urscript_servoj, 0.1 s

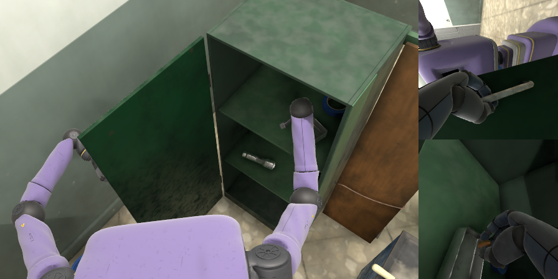R joints 59 32 -7 74 14 -85 -18, 654 -499 926, -4 -41 -91, 100 4 -6, 8, tips 16 29 105, 26 53 106, 7 52 106. L joints 80 37 -71 66 135 -103 -165, 519 177 914, 3 -83 -56, 100 3 0, 0, tips 17 -38 103, 26 -41 104, 7 -41 104. Torso joints 267. Camera -119 -165 2031, 55 2 -84, -9 -99 -8
servoj([1.0334, 0.5523, -0.1175, 1.2944, 0.2514, -1.4918, -0.3227]) # right
rq_move(230) # right
set_thumb([0.016, 0.029, 0.105]) # right
set_index([0.026, 0.053, 0.106]) # right
set_middle([0.007, 0.052, 0.106]) # right
servoj([1.3925, 0.6436, -1.2316, 1.1502, 2.3581, -1.7909, -2.8712]) # left
rq_move(255) # left
set_thumb([0.017, -0.038, 0.103]) # left
set_index([0.026, -0.041, 0.104]) # left
set_middle([0.007, -0.041, 0.104]) # left
set_torso([0.267])

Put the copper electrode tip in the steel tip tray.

servoj([1.0160, 0.5992, -0.0890, 1.2908, 0.2502, -1.5248, -0.3115]) # right
rq_move(255) # right
set_thumb([0.019, 0.033, 0.104]) # right
set_index([0.026, 0.049, 0.105]) # right
set_middle([0.007, 0.050, 0.105]) # right
servoj([1.3914, 0.6555, -1.2299, 1.1596, 2.3580, -1.7907, -2.8691]) # left
set_thumb([0.022, -0.067, 0.085]) # left
set_index([0.026, -0.021, 0.089]) # left
set_middle([0.007, -0.033, 0.099]) # left
